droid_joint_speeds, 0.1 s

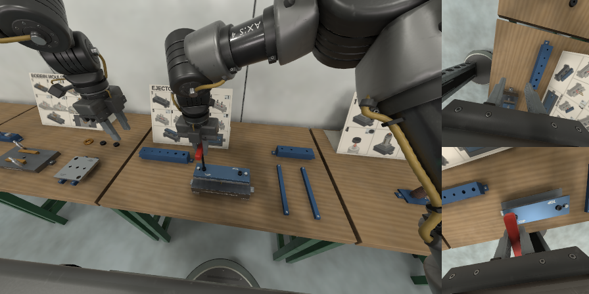R joints 128 -16 -114 86 -56 38 19, 452 100 220, 1 0 -100, -5 -100 0, 18. L joints 143 43 -128 115 -76 34 60, 452 345 284, 0 0 -100, 100 -6 0, 40. Torso joints 729. Base. Camera 130 7 576, 69 6 -72, 9 -100 0

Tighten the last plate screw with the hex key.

[-0.03, -0.01, 0.04, -0.04, -0.09, -0.02, 0.26, 1.00, 0.00, 0.01, 0.00, 0.00, 0.00, 0.00, -0.01, 0.64, 0.000, 0.000, 0.000, 0.00]
